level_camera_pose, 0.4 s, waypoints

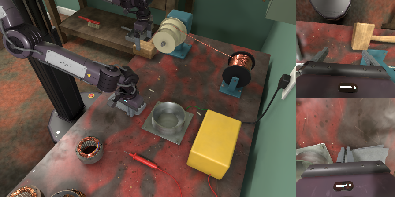R -78 733 551, 0 100 0, -82 0 58, 6. L -24 627 923, 0 100 0, 46 0 89, 110. Camera 762, 0 76 65, 100 1 0
R480683388500600500418500558006 L494657481500600500546500589110

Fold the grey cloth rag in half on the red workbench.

R478683389501600500418500557046
